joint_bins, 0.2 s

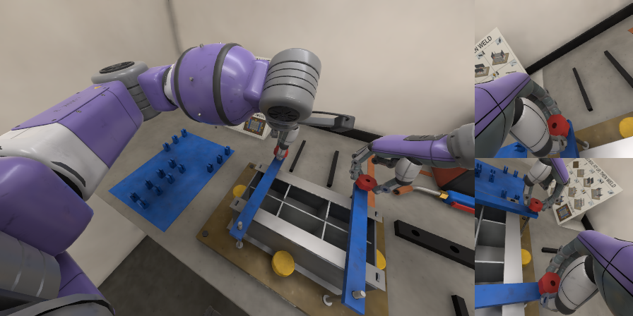R joints 99 47 -57 112 83 -74 1, 497 -90 152, -2 1 -100, 53 85 -1, 28, tips 16 25 124, 24 68 126, 6 68 125, -10 43 56. L joints 116 41 -78 125 54 -102 89, 493 104 153, 0 1 -100, -98 -21 0, 28, tips 15 -24 124, 23 -67 125, 6 -68 126, -10 -43 56. Torso joints 377. Base. Camera 171 42 436, 60 36 -71, 52 -85 0

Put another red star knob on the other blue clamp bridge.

126 128 128 127 128 129 127 34 128 128 128 128 128 128 128 128 128 128 128 128 126 128 127 128 126 129 128 35 128 128 128 128 128 128 128 128 128 128 128 128 128 128 128 128
